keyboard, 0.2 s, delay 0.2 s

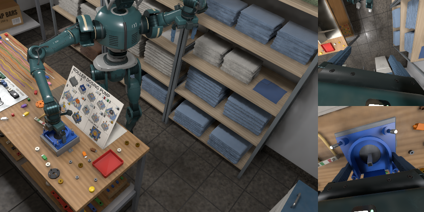R -395 1273 931, -1 100 -1, 76 0 -65, 110. L 229 816 1285, 0 100 0, 92 0 39, 110. Base. Camera 2206, 9 72 69, 99 -12 0

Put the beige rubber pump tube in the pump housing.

R> a19 r31 w17 q1
